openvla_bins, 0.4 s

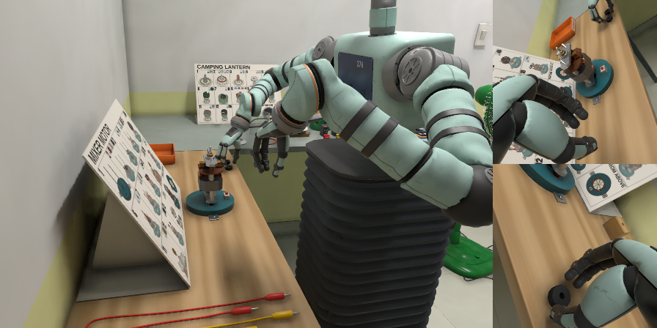R -55 -5 1180, -3 93 36, -74 23 -64, 30, tips 13 19 104, 20 61 105, 5 62 105. L 46 10 711, -4 93 37, 65 30 -70, 20, tips 13 -23 104, 21 -56 106, 6 -56 106. Base. Camera 452, 4 -93 -36

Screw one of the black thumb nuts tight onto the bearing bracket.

127 137 131 128 128 128 90 128 127 129 128 128 128 128 128 128 128 128 128 128 128 128 63 128 128 128 128 128 128 128 128 128 128 128 128
